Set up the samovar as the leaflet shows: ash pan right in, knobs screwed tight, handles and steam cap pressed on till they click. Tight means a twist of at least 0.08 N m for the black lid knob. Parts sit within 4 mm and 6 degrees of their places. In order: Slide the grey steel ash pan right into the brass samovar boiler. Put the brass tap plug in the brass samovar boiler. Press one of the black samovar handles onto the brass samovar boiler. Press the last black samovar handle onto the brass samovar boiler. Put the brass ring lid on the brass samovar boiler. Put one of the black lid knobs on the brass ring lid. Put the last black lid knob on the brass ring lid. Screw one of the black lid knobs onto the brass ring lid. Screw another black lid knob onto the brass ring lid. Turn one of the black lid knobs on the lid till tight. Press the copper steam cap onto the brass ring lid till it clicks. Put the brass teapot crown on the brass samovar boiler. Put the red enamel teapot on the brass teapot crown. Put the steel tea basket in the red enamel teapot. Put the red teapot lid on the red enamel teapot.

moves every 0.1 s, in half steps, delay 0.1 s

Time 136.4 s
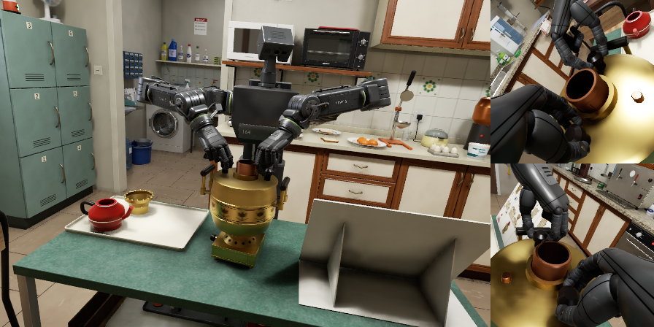C516 R492565456534592518547500412020t513523604i520555605m505556604r492536547l482535542e418524527 L521565449501600500588499547019t513477604i520447605m504444605r492467550l482467545e605511498

Lt499486496i499505499m501508498
Rt500515495 Lt499488496i499503499m501506498
Lt499492498i499502500m501505499
L501498503500498500500t500497499i500501499m500502499
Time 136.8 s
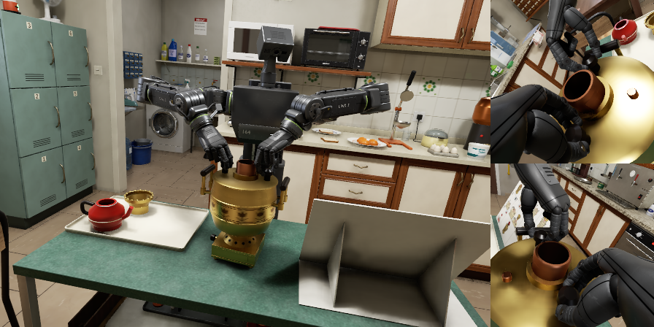C516 R491565456534592518547500412020t513523604i520555605m504556604r492536547l482535542e418524527 L521565449500600500591500542019t513477604i520447605m505444606r492466548l482466544e605513497

L501498503500486500500t501500500i500500499m499500500r500500501l500500501
L501498503500446500500t500501500i500499500m499499500e485450513
L501498503500406500500t500502500i500498500m499498499
L501496503498378499500t500502500i500497500m500498499
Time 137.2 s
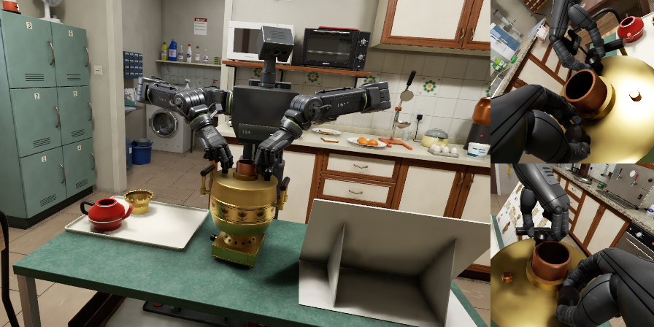C516 R492565456534592518547500412020t512523604i520555605m505556604r492536547l482535542e418524527 L521565449500600501586499552022t513479604i520446605m504443606r492466549l482466544e604510498

L501496503498368499500t500505500i500493500m500494499r500500501l500500501
L500496500496364498500i500493501m501494500r500501502l500501503e399438505
L500496500496364498500r500502503e385456501
L499496502496364498500m501499500l501501503e376474497
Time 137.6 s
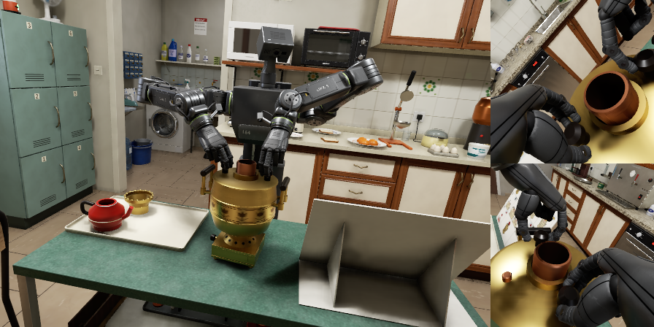C516 R492565456534592518547500412020t512523604i520555605m505556604r492536547l482535542e418524527 L521565449500600502526498596032t513483604i520439605m504437605r492466550l482467546e593496501

L500498504496374498500t500495500i500504500m500503500r500499504l501500503e383494496
L500500504499412497500t500494500i500506500m500509500e417504495
Li500506500m500512500
L501500503t500496500i500504500m500505500
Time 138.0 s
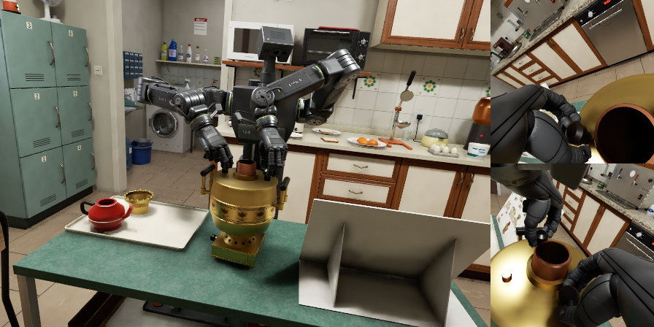C516 R491565456534592518547500412020t512523604i520555605m505556604r492536547l482535542e419524527 L521565449499600500454500589028t513481604i520441606m505439605r492467554l482467549e575492501

L501500503500510500500t500496500i500500499m500499500
L501500503500552500500t500499500i500502499m500502499
L502500501500596500500t500494498i499506499m500507498r500500499l500500499e581504501
L504500502500624500500t501488496i499509498m500511496r500500497l500500498e607512502
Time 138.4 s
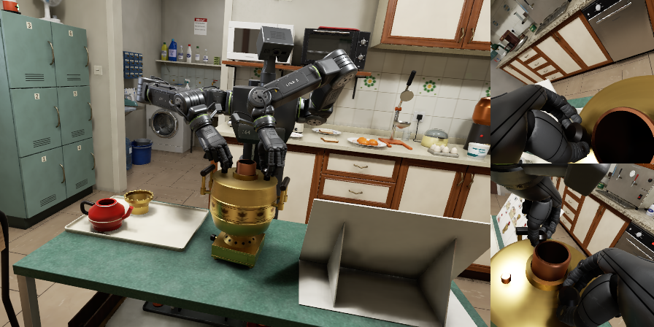C516 R491565456534592518547500412020t512523604i520555605m504556604r492536547l482535542e418524527 L521565449500600500453500588023t513477605i520443605m505441606r492466555l482467550e575492501

L503498503500636500500t501484495i499508498m500510496e614528501
L503498503501638503500t500483495l501500498e609546496
L504496502501638503500r500500498l501500498e598568491
L504496502498636504500r500500498e584602479
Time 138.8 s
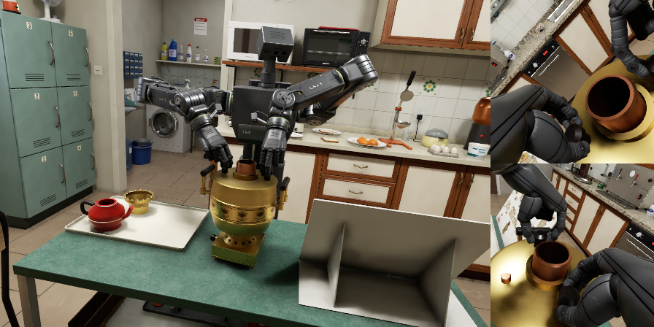C516 R491565456534592518547500412020t512523604i520555605m504556604r492536547l482535542e418524527 L521565449501600501533498594019t514477604i520447605m505444605r492466552l482467548e593496501

L503496499498626504500t500488497i499504499m500506498
L504496500498584504500t500497499i500501499m500502499r500500501l500500501
L502496501500530504500t500501500i500499500m500499500
L501496503499460502500t500501500i500499500m500499500
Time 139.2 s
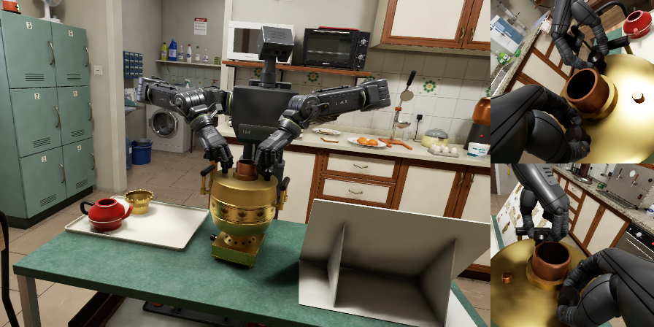C516 R492565456534592518547500412020t512523604i520555605m504556604r492536547l482535542e418524527 L521565448501600500588499548019t514477604i520447605m505444605r492466551l483467546e604511498

L499498502500408500500t500502500i500498500m500498500
L500498504500378500500t500502500i500497500m500498500
L501498503497368501500t500505500i500493500m500495500r500500501e423422511
L500496500497364501500t499505500i500493500m500495499r500500502l500500501e404438505
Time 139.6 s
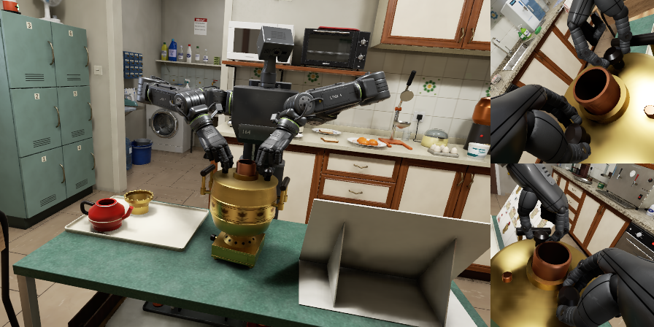C516 R492565456534592518547500412020t512523604i520555605m504556604r492536547l482535542e418524527 L521565449501600501570498572024t514479604i520445605m505441605r492466552l483467547e601503499

L500496500496364498500e386456499
L500496500496364498500m500499500r500500502l500500501e380476494
L499498502497374497500t500495500i499503500m500503500r500500502l500500502e384494494
L498498504499412497500i499509500m500509500e417504495
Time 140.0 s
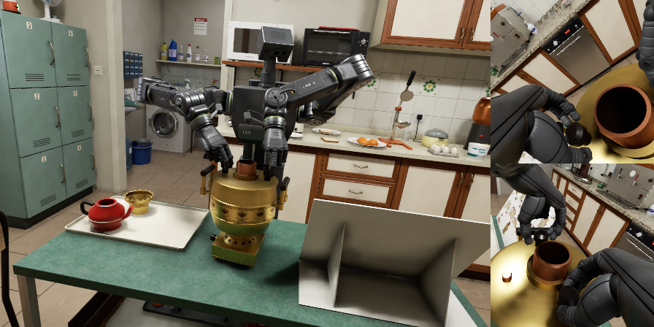C516 R492565456534592518547500412020t512523604i520555605m504556604r492536547l482535542e419524527 L521565448499600501486499599035t513484604i520437605m505436605r492466554l482467548e584494500

Rt502515496i499493498m501493498 L500500504499454497500t500495500i500510500m500511500
L502500505501486498500t500496500i500504500m500504500
L503500503501510498500t500496500i500498500m500498500
L500500504500554500500t500496499i499501500m500502499
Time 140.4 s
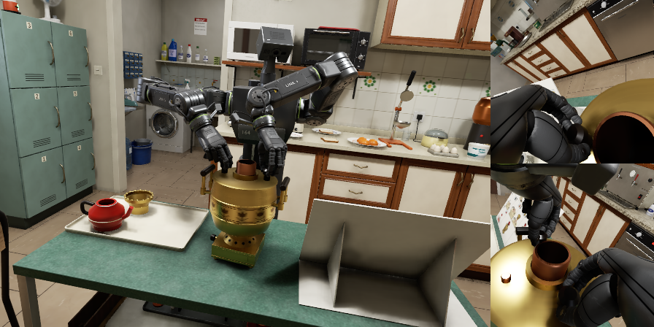C516 R491565456534592518547500412020t512523604i520555605m505556604r492536547l482535542e418524527 L521564448500600500449500586023t513480604i520445605m505444605r492466556l482467550e574494500

L501500503500596500500t500490498i499506499m500507498r500500498l500500498e582502502
L503500503502626501500t501485496i499509498m500511497e607512502
L505500504502636501500t501484495r500500497e611528502
L503500503501638503500t501483495i499508498m499511497l501500498e606546499
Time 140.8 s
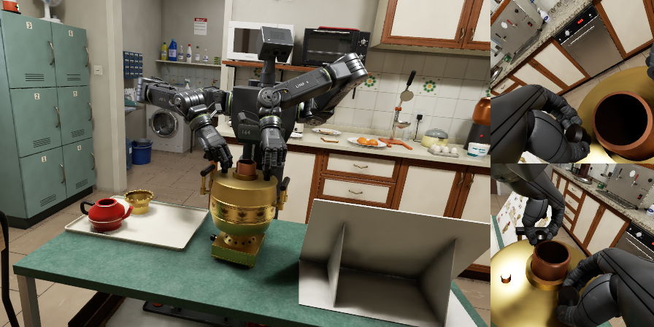C516 R491565456534592518547500412020t512523604i520555605m506556605r492536547l482535542e418524527 L521565448501600501492499600020t513477604i520446605m505444605r492466554l482467549e585495500

L503498503499636502500m499511496r500500498
L504498502498634504500r500500498l501500498
L504498500498624504500t500487496i499505498m500508497l500500499
L503498499500586504500t500495499i500501499m500503499r500500501
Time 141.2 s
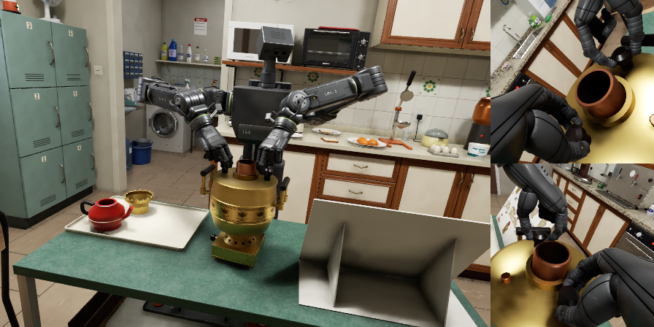C516 R491565456534592518547500412020t512523604i520555605m506556605r492536547l482535542e418524527 L521565449502600501568498573019t514477604i520447605m505444605r492466552l483467547e601504499

L502498501500534504500t499500500i500499500m500499500l500500501
L499498502499466502500t500501500i500498500m500498500e490468507
L500498504500412500500t500501500i500498500m500498500e469422519
L498498504500380500500t500502500i500497500m500497500
